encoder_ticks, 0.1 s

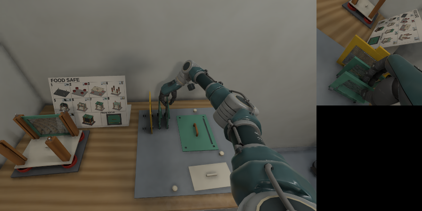R joints 62 44 -51 39 100 -78 -81, 635 -374 166, 0 0 -100, 43 90 0, 12, tips 15 33 125, 24 60 125, 7 60 125, -10 40 66, -21 39 59. Torso joints 849. Base. Head -28 44. Camera 127 -45 725, 64 -34 -69, -47 -88 0
2758,2553,1470,2493,3183,1155,1126,12,15,33,125,24,60,125,7,60,125,-10,40,66,-21,39,59,849,0,0,2048,1728,2543

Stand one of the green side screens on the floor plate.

2758,2553,1470,2494,3183,1155,1127,5,15,38,125,24,55,125,7,55,125,-10,40,66,-21,39,59,850,0,0,2048,1729,2543
